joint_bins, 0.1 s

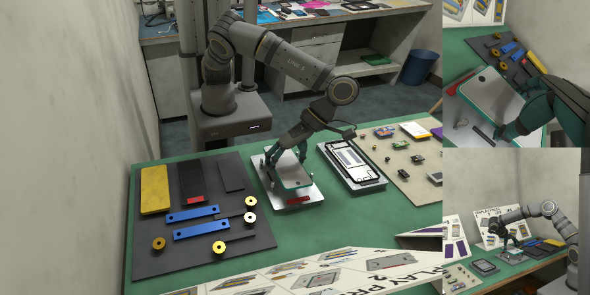R joints 9 42 50 81 -60 99 136, 498 86 863, 0 -2 -100, 0 -100 2, 69, tips 13 -1 105, 18 80 105, 3 81 105. Torso joints 419. Base. Camera 921 -167 1337, -74 14 -66, 22 97 -4

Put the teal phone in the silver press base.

127 129 127 130 127 126 131 171 128 128 128 128 128 128 128 128 128 128 128 128 128
